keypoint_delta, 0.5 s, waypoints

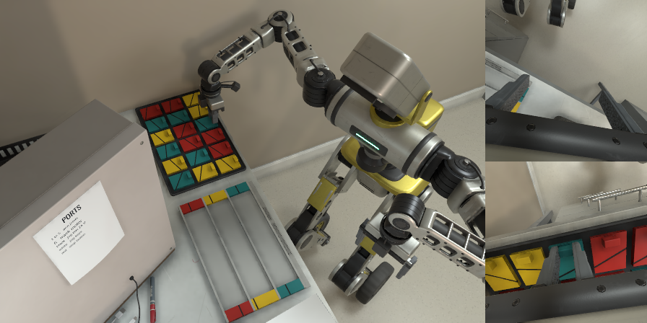R -97 1147 1073, 0 100 0, 41 0 -91, 21. L 339 979 460, 0 100 0, 69 0 -72, 110. Base. Camera 1176, 1 80 61, 100 -1 0

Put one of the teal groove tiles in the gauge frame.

R523466448505500482488500519 L500500500 B500500500
